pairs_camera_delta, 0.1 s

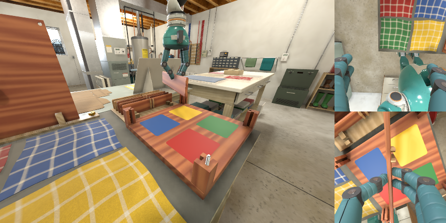R 29 -137 422, 0 91 42, 96 -11 24, 2, tips 0 -10 145, 12 9 146, -12 9 146. L -364 -195 -217, 0 91 42, 74 -28 61, 126, tips 0 75 145, 12 -74 147, -12 -74 147. Base. Head -42 25. Camera 256, 0 -91 -42

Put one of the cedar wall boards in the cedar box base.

R: position x=+16 y=+3 z=-9 rotation rx=+0.0 ry=-8.7 rz=-4.0 grip=-2 thumb thumb_x=+0 thumb_y=+21 thumb_z=-12 index index_x=+0 index_y=-18 index_z=-9 middle middle_x=+0 middle_y=-18 middle_z=-9 | L: position x=+1 y=-1 z=-1 rotation rx=+0.1 ry=+0.0 rz=+0.1 | base forward=+0 left=+0 turn_left=+0.0
